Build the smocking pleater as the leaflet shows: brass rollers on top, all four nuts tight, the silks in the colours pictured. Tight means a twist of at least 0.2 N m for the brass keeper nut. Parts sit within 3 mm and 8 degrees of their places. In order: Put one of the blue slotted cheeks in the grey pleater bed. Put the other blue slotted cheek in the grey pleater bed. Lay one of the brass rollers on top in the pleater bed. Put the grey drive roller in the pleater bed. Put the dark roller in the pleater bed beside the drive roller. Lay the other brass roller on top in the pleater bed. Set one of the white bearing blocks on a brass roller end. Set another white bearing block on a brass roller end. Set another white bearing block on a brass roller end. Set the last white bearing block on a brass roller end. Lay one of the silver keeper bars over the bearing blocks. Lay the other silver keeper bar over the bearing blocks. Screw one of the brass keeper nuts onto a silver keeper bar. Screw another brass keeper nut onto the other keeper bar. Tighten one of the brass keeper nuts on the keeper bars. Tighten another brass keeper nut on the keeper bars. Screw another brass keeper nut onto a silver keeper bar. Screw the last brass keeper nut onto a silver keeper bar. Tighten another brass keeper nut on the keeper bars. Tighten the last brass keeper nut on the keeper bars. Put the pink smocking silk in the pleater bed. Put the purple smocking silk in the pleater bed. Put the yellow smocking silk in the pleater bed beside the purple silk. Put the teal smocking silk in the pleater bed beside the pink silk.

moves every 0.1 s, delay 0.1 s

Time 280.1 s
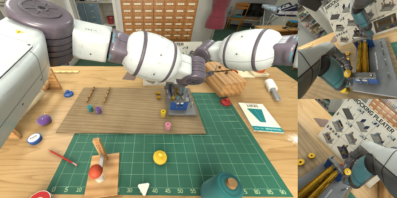C541 R552615429500600500468500595017t522537653i534574654m509576654e621526314 L533615388500600500545500411021t522468654i534427655m509426654e440521335 E500541

Ri498486495m499487494 L500501499500519500500t501481495i498510496m499506496
Rm500488495 L500501500500524500500t502472492i498516495m499511494e478494497
L500500500500525500500t502471491i497517494m499511495
L499500500500526500500i497518494
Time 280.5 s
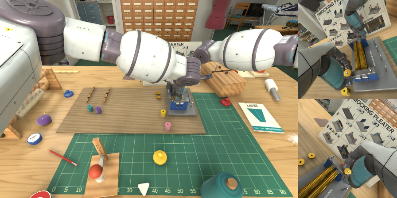C541 R552615429500600500468500595015t522539653i534574654m508574653e622526314 L533615388500600500525500403016t522463653i534426655m509428653e435520334 E500541

L499500501500526499500e475499496
L499500501500525499500i496518493
L499499501500525499500t499474491
L500500500500525499500e477500495
